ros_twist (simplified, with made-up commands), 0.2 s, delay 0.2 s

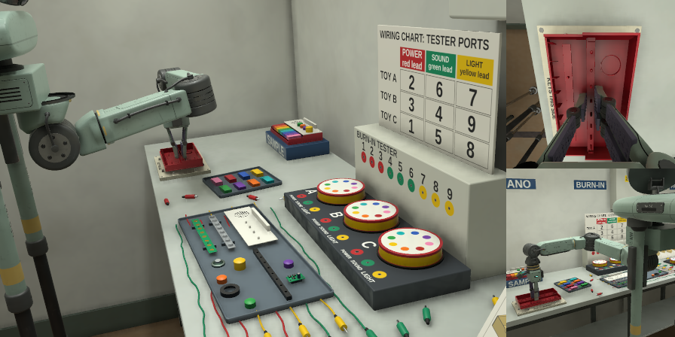R 542 439 44, -1 0 -100, 100 1 -1, 11. Base. Camera 420 -1267 522, 20 93 -31, 97 -24 -9

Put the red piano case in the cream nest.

twist: {linear: {x: -0.002, y: -0.001, z: -0.010}, angular: {x: 0.00, y: 0.00, z: 0.00}}
gripper: {position: 0.000}
cmd_vel: {linear: {x: 0.000, y: 0.000}, angular: {z: 0.00}}
